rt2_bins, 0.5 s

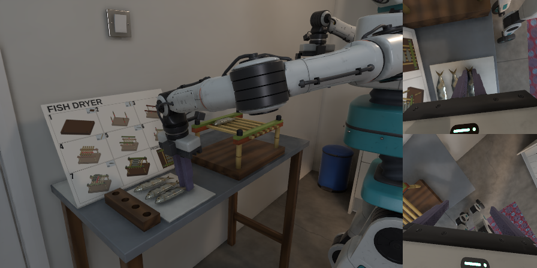R 340 -272 263, 0 0 -100, -77 -64 0, 128. L 480 386 24, -2 -17 -99, -100 8 1, 16. Base. Camera 6 910 412, 59 -74 -31, -78 -62 0

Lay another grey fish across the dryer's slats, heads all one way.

0 128 128 128 128 128 128 0 121 62 176 127 128 130 232 128 128 128
